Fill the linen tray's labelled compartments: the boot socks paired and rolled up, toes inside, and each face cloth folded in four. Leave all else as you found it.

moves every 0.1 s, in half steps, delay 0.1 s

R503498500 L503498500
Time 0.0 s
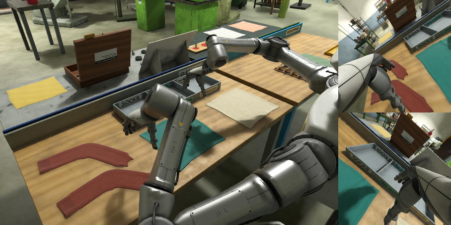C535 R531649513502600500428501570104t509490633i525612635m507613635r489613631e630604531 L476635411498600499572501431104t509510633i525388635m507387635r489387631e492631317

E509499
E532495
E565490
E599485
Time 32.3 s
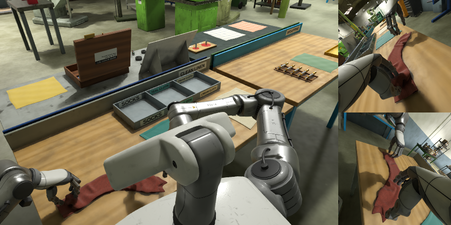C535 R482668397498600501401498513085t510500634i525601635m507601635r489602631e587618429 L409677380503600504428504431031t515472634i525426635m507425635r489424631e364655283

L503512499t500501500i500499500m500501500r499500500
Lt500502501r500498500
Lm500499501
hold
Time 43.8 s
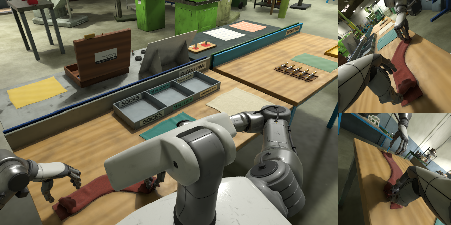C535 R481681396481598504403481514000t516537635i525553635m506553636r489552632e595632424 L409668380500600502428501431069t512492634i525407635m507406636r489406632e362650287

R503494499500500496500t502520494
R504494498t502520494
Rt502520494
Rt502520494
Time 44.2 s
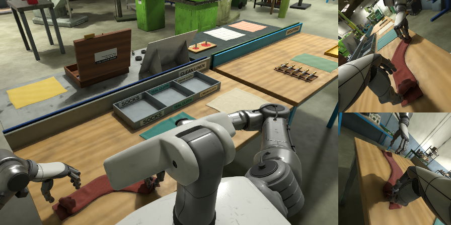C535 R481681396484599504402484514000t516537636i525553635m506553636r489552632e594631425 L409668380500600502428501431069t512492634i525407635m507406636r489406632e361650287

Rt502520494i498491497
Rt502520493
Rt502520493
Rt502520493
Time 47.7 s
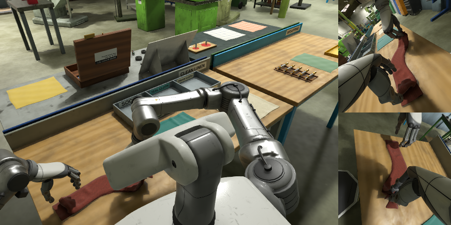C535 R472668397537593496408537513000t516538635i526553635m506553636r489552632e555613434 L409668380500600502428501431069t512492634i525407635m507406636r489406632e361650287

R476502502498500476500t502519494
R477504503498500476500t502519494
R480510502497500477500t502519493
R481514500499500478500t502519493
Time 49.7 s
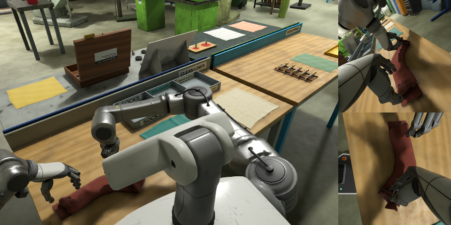C535 R462673398571570493431572510000t516538635i526553635m506553636r489552632e525613428 L409668380500600502428501431069t512492634i525407635m507406636r489406632e362650287

R490508501t502519494
R487508502t502519494
R487508502t502519494
R488508500t502519494
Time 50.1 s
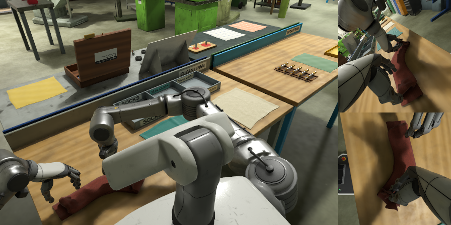C535 R460675399571570493431572510000t516538635i526553635m506553636r489552632e523614428 L409668380500600502428501431069t512492634i525407635m507406636r489406632e362650287

R493506500t502519493
R498502499t502519493
Rt502519494
Rt502519494
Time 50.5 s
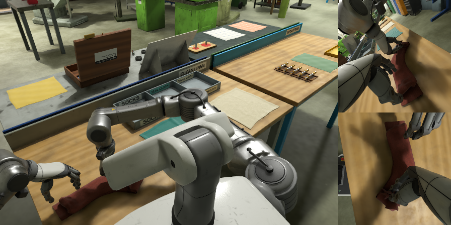C535 R458676399571570493431572510000t516538635i526553635m506553636r489552632e521615427 L409668380500600502428501431069t512492634i525407635m507406636r489406632e361650287

Rt502519494
Rt502516494i497493497m500496497r500502500
R507494500t500505497i499505500m501507499r499511501
R510492499t499492499i501517501m500515500r500516500
R510490499t498487500i501520500m500518500r500519501
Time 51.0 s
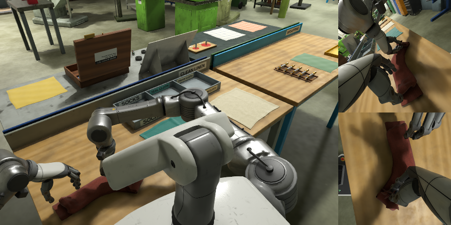C535 R458676399571570493431572510002t517539634i525557636m507557635r489558632e522615427 L408668380500600502428501431069t512492634i525407635m507406636r489406632e361650287

R508490498t498485500i499517499m500514499r500511499
R508490498t499493500i499508499m500509499r500509499
R508492498
R510492499r500503500
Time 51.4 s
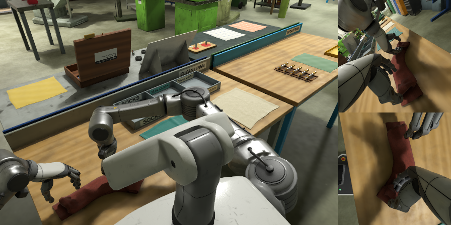C535 R459674399571570493431571510034t514525634i525576635m506575635r489575631e523614428 L409668380500600502428501431069t512492634i525407635m507406636r489406632e362650287

R508494498
R505496499
hold
hold
hold
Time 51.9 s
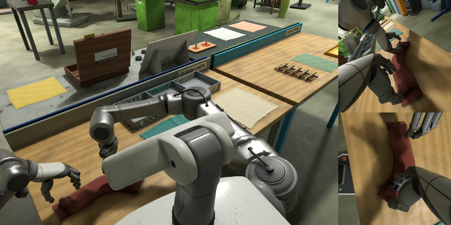C535 R460674399571570493431572510034t514525634i525576635m506576635r489576631e524613428 L409668380500600502428501431069t512492634i525407635m507406636r489406632e362650287

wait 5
R505486499501500505500t500498500i500503500m500503500r500503500
R507476497502500513500t499494500i500506500m500506500r500506500
R508466498503500518500t499493500i500507500m500507500r500507500
R508466498502500520500r500505500
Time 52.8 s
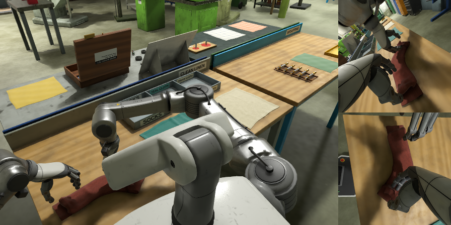C535 R461671398567574493427567511042t514522634i525580635m506580635r489581631e526612429 L408668380500600502428501431069t512492634i525407635m507406636r489406632e361650287

R509464501502500524500
R510470499501500526500
R511478497502502527500
R514490497504502528500
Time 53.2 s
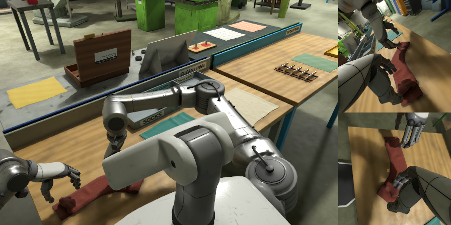C535 R462665398553584495416554512049t513518634i525583635m506583635r489584631e535609431 L409668380500600502428501431069t512492634i525407635m507406636r489406632e361650287

R518496497503500530500
R523498497502500532500
R528498496503500530500
R534500495503500530500
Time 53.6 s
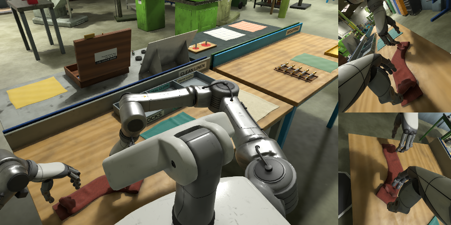C535 R464665398534594497407534514049t513518634i525583635m506583635r489584631e548611433 L409668380500600502428501431069t512492634i525407635m507406636r489406632e362650287

R536500494504500528500
R538502495502500527500
R536502494502500524500
R535504496501500522500
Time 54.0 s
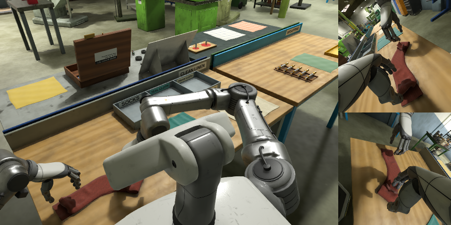C535 R471665397515599500402515514049t513518634i525583635m506583635r489584631e564614434 L409668380500600502428501431069t512492634i525407635m507406636r489406632e362650287

R533504496500500519500
R527504498501500514500
R515502498501500510500
R507502497
